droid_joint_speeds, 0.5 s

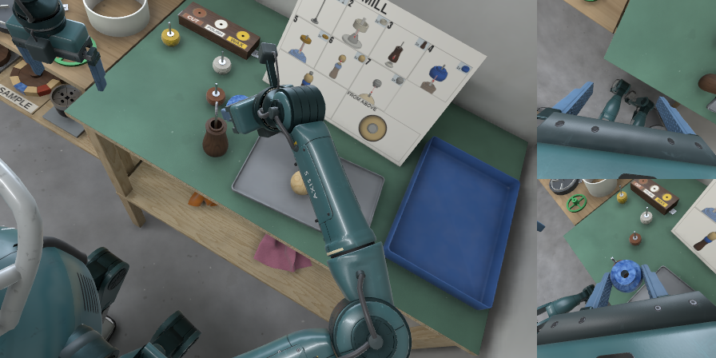R joints 110 35 -93 91 -65 59 -13, 529 -28 195, 24 59 -77, 93 -38 0, 52. L joints 118 61 -91 112 -68 106 -101, 382 268 173, 0 0 -100, 42 -91 0, 110. Torso joints 260. Base. Camera 161 -258 762, 44 16 -88, 59 -79 15

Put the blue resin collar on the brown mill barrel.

[0.00, -0.22, -0.01, -0.05, -0.08, -0.08, 0.18, 0.59, 0.00, 0.00, 0.00, 0.00, 0.00, 0.00, 0.00, 0.00, 0.000, 0.000, 0.000, 0.000]
